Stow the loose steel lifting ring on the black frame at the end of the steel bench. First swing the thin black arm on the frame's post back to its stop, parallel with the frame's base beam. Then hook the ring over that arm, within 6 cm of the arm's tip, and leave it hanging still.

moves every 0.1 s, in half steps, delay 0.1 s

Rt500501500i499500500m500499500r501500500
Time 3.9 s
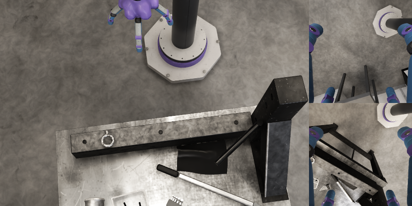C570 R480849458500600500600500497195t500390679i609500679m500609679r391500679 L652849563500600500411500454195t500610679i610500679m500390679r390500679

R505500492498496496500t500512500i488500500m500488500r512500500
R513502481495490490500
R520504466493484484500t500510499i489500499m500489499r511500499
R529504454488478477500t500506499i490500499m500490499r510500499
R532504446486474473500t500505500i489500500m500489500r511500500
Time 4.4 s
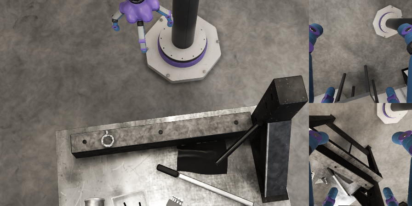C570 R485850452511599495599490508170t500404679i594500679m500594679r406500679 L652849563500600500411500454195t500610679i610500679m500390679r390500679

R534502445486474473500t500506500i488500500m500488500r512500500
R534506445484474473500t500507500i487500500m500487500r513500500
R536508443484476471500t500508500i488500500m500488500r512500500
R534510441484476469500t500508500i488500500m500488500r512500500
R534512441482478471500t500509500i488500500m500488500r512500500
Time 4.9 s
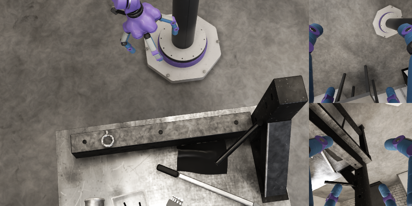C570 R493851438534593489591471531144t500414679i577500679m500577679r423500679 L652849563500600500411500454195t500610679i610500679m500390679r390500679

R534514443482478471500t500509500i489500500m500489500r511500500
R534516443480480469500t500510500i495500500m500495500r505500500
R532520446480482467500t500510500i496500500m500496500r504500500
R530522448480482467500t500511500
R526526450478484470500t500506499i487500498m500487498r513500498
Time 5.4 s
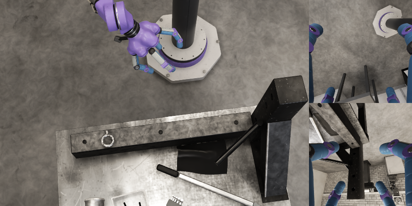C570 R503855423560578484572456553117t500429679i566500679m500566679r434500679 L652849563500600500411500454195t500610679i610500679m500390679r390500679

R524528450478488470500t500504500i499500500m500499500r501500500
R525530452478490468500t500509499i489500498m500489498r511500498
R523534454477492466500t500501501i506500501m500506501r494500501
R521534458478494468500i505500501m500505501r495500501
R521532460480496471500
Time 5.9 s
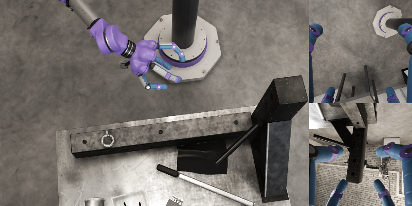C570 R509862411581554478552450569102t500438679i560500678m500560678r440500678 L652849563500600500411500454195t500610679i610500679m500390679r390500679

R521530464482498473500
R519532462480500473500
R517536461480504471500
R519538459480506469500
R523538458478508468500
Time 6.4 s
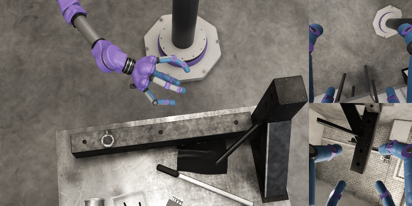C570 R515871400592525470538453579110t500435679i565500679m500564679r435500679 L652849563500600500411500454195t500610679i610500679m500390679r390500679

R521538458478512468500
R515538461480516467500
R511534463482518469500
R507532463482520471500
R502528466484526473500
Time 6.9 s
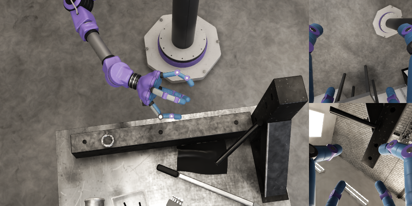C570 R519879389590492457536458583110t500435679i565500679m500565679r435500679 L652849563500600500411500454195t500610679i610500679m500390679r390500679

R498524468486530473500
R498518468488532477500
R500514466493534480500
R503506464497538484500
R507498461501540488500
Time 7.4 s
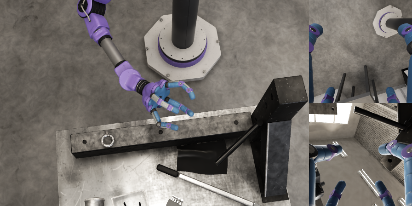C570 R518882381573472437549458576110t500435679i565500679m500565679r435500679 L652849563500600500411500454195t500610679i610500679m500390679r390500679

R509492463508540493500
R512488467512538497500
R512486471512538499500
R510484471514538501500
R509484463517536507500
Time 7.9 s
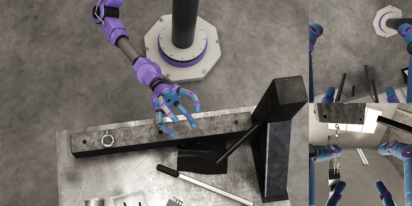C570 R519881371546476415570451552110t500435679i565500679m500565679r435500679 L652849563500600500411500454195t500610679i610500679m500390679r390500679

R517486457521532513500
R527488452525524518500
R535490453528514524500
R537490459530506528500
R538492467530500528500
